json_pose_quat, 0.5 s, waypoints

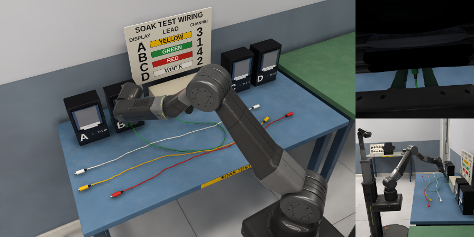R 709 307 55, 42 -2 -91, -5 -100 0, 28. Base. Camera -248 545 881, 69 -33 -65, -47 -88 -5
{"arm": {"position": [0.709, 0.307, 0.055], "rotation": [0.005, 0.976, -0.025, 0.217], "gripper": 0.028}, "base": [0.000, 0.000, 0.000]}

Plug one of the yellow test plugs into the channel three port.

{"arm": {"position": [0.671, 0.285, 0.092], "rotation": [0.009, 0.975, -0.042, 0.218]}}
